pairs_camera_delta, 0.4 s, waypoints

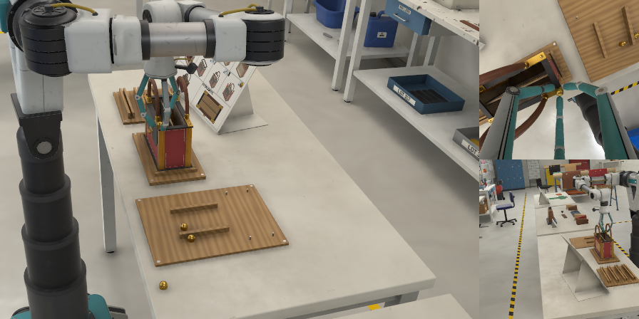R -211 -95 1548, -7 85 53, -61 38 -70, 23, tips 0 -17 199, 16 7 199, -16 11 199. Base. Camera 909, 8 -85 -53

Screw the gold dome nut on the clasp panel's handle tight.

position x=-1 y=+0 z=+0 rotation rx=+2.4 ry=-26.1 rz=-16.2 grip=-20 thumb thumb_x=+0 thumb_y=+2 thumb_z=+0 index index_x=-5 index_y=-1 index_z=+1 middle middle_x=+5 middle_y=-4 middle_z=+1 | base forward=+0 left=+0 turn_left=+0.0
